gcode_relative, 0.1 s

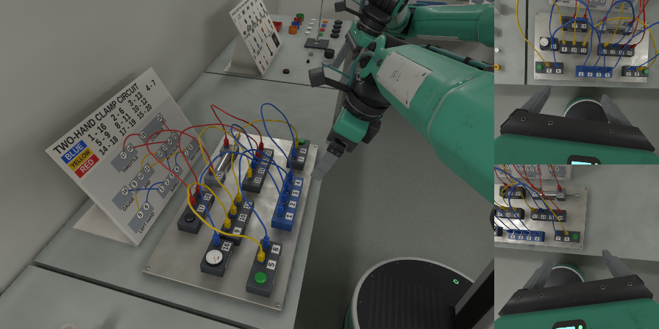R 495 -167 281, 37 11 -92, 29 -96 0, 100. L 472 207 277, 34 -3 -94, -9 -100 0, 100. Base. Camera 444 735 684, 26 -72 -65, -94 -33 -1

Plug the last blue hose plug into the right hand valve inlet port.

T1 G91 G1 X-0.6 Y0.2 Z0.7
T2 G91 G1 X-0.2 Y4.3 Z3.0 A0.1 B0.2 C0.1 S100.3
